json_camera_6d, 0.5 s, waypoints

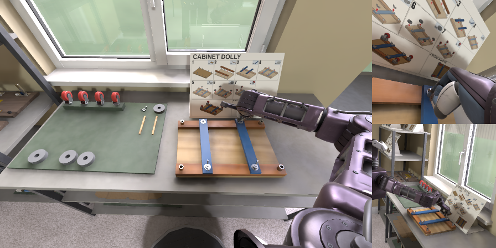R 237 -19 661, 1 66 75, 50 -65 57, 0, tips 18 36 68, 15 37 104, 5 37 63, -8 34 56, -18 33 50. Base. Head -15 49. Camera 559, 0 -66 -75
{"arm": {"position": [0.237, -0.019, 0.661], "rotation": [-0.864, -0.375, 0.335, 0.503, -0.652, 0.567], "gripper": 0.000, "thumb": [0.018, 0.036, 0.068], "index": [0.015, 0.037, 0.104], "middle": [0.005, 0.037, 0.063], "ring": [-0.008, 0.034, 0.056], "little": [-0.018, 0.033, 0.050]}, "base": [0.000, 0.000, 0.000], "head": [-0.261, 0.854]}

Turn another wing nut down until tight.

{"arm": {"position": [0.249, -0.038, 0.678], "rotation": [-0.865, -0.376, 0.333, 0.502, -0.654, 0.566], "gripper": 0.000, "thumb": [0.018, 0.037, 0.067], "index": [0.014, 0.043, 0.105], "middle": [0.005, 0.037, 0.063], "ring": [-0.009, 0.034, 0.055], "little": [-0.018, 0.032, 0.050]}, "base": [0.000, 0.000, 0.000], "head": [-0.259, 0.854]}
